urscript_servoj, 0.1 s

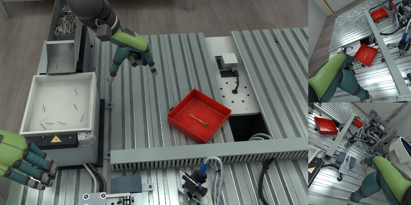R joints 71 25 -64 111 50 -89 50, 524 0 270, 0 0 -100, 91 41 0, 96, tips 15 -12 123, 21 106 124, 4 106 125, -13 107 122, -28 104 102. L joints 68 60 -60 109 52 -96 93, 558 335 254, 5 -20 -98, -65 -75 12, 72, tips 15 12 123, 15 -105 124, 6 -44 75, -10 -40 66, -21 -39 60. Camera 881 -93 806, -32 53 -78, 85 52 0
servoj([1.2466, 0.4341, -1.1219, 1.9287, 0.8698, -1.5524, 0.8679]) # right
rq_move(0) # right
set_thumb([0.015, -0.012, 0.123]) # right
set_index([0.021, 0.106, 0.124]) # right
set_middle([0.004, 0.106, 0.125]) # right
set_ring([-0.013, 0.107, 0.122]) # right
set_little([-0.028, 0.104, 0.102]) # right
servoj([1.1838, 1.0489, -1.0392, 1.9039, 0.9111, -1.6813, 1.6234]) # left
rq_move(64) # left
set_thumb([0.015, 0.012, 0.123]) # left
set_index([0.015, -0.105, 0.124]) # left
set_middle([0.006, -0.044, 0.075]) # left
set_ring([-0.010, -0.040, 0.066]) # left
set_little([-0.021, -0.039, 0.060]) # left

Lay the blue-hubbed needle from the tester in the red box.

servoj([1.3109, 1.0190, -1.1884, 1.8813, 0.8935, -1.6918, 1.7004]) # left
rq_move(65) # left
set_index([0.016, -0.106, 0.124]) # left
set_middle([0.006, -0.043, 0.075]) # left
